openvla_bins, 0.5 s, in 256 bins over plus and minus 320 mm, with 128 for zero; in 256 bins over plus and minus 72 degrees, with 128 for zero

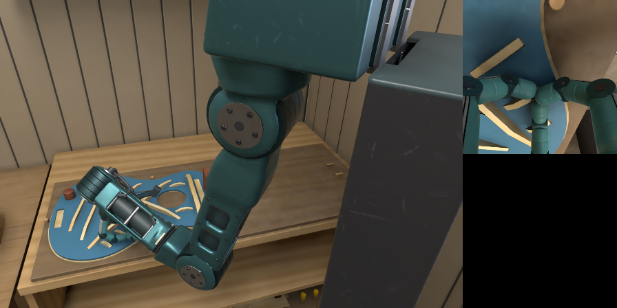R -266 217 885, 2 83 56, -3 56 -83, 3, tips 0 -13 137, 3 2 133, -11 6 137. Base. Camera 665, 0 -85 -52

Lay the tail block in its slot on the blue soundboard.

128 128 128 128 128 128 40 128 125 128 134 131 129 125 130 128 128 128 128
